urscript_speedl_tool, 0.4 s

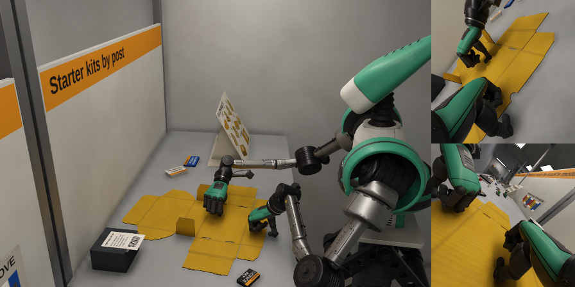R 8 796 1209, -11 93 -35, -26 -37 -89, 7, tips 15 17 107, 20 35 72, 6 44 74, -10 40 66, -21 39 60. L 167 814 1139, 6 100 -4, 82 -7 -57, 7, tips 16 -17 107, 20 -35 72, 6 -43 74, -10 -40 66, -21 -39 60. Base. Camera 809, 0 38 92, 100 0 0

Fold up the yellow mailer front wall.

speedl(in_tool([0.000, 0.000, 0.000, 0.00, 0.00, 0.00]), a=5) # right
rq_move(233) # right
set_thumb([0.000, 0.000, 0.000]) # right
set_index([0.000, 0.000, 0.000]) # right
set_middle([0.000, 0.000, 0.000]) # right
set_ring([0.000, 0.000, 0.000]) # right
set_little([0.000, 0.000, 0.000]) # right
speedl(in_tool([-0.010, -0.034, -0.002, 0.00, 0.00, 0.00]), a=5) # left
rq_move(234) # left
set_thumb([0.000, 0.000, 0.000]) # left
set_index([0.000, 0.000, 0.000]) # left
set_middle([0.000, 0.000, 0.000]) # left
set_ring([0.000, 0.000, 0.000]) # left
set_little([0.000, 0.000, 0.000]) # left
set_base([0.000, 0.000, 0.000])
